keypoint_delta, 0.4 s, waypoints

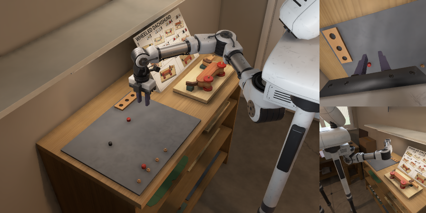R -84 871 1084, 1 100 0, 83 -1 -55, 32. Base. Camera 956, -1 64 77, 100 1 0

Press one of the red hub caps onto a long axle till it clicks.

R438517455498501501498501501
